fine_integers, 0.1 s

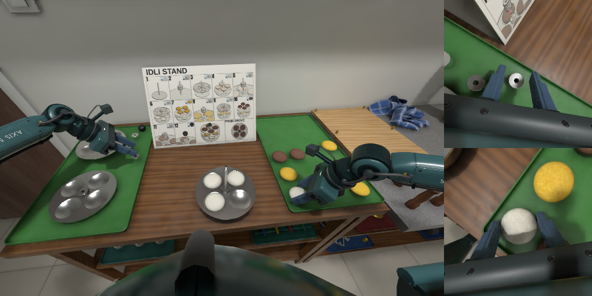R 367 -271 27, 26 31 -91, 77 -64 0, 58. L 581 263 60, 21 -58 -79, -94 -34 0, 39. Base. Camera 111 -9 481, 72 -8 -69, -11 -99 0
36667,-27106,2667,-26334,-12375,-5608,5757,58131,26347,6045,21810,-15282,7502,3868,0,0,0

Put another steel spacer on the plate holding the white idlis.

36670,-27095,2703,-26330,-12374,-5609,5258,58130,26343,6041,21809,-15281,7501,3868,-24,-24,1
